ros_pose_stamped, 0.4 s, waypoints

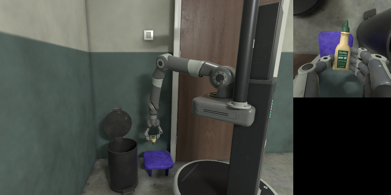R 602 -66 369, 0 0 -100, 71 70 0, 43, tips 0 -34 175, 30 31 177, 0 32 178, -30 33 178. Camera -213 917 989, 66 -73 -21, -74 -67 0
pose: {position: {x: 0.6019, y: -0.0664, z: 0.3689}, orientation: {x: 0.384, y: 0.923, z: 0.000, w: 0.001}}
gripper: {position: 0.0426}
thumb: {thumb_x: 0.0000, thumb_y: -0.0339, thumb_z: 0.1750}
index: {index_x: 0.0303, index_y: 0.0313, index_z: 0.1774}
middle: {middle_x: 0.0000, middle_y: 0.0321, middle_z: 0.1777}
ring: {ring_x: -0.0303, ring_y: 0.0328, ring_z: 0.1780}

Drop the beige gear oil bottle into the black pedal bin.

pose: {position: {x: 0.6824, y: 0.0484, z: 0.4373}, orientation: {x: 0.315, y: 0.948, z: 0.017, w: 0.033}}
gripper: {position: 0.0281}
thumb: {thumb_x: 0.0000, thumb_y: -0.0066, thumb_z: 0.1654}
index: {index_x: 0.0303, index_y: 0.0166, index_z: 0.1735}
middle: {middle_x: 0.0000, middle_y: 0.0163, middle_z: 0.1737}
ring: {ring_x: -0.0303, ring_y: 0.0160, ring_z: 0.1739}
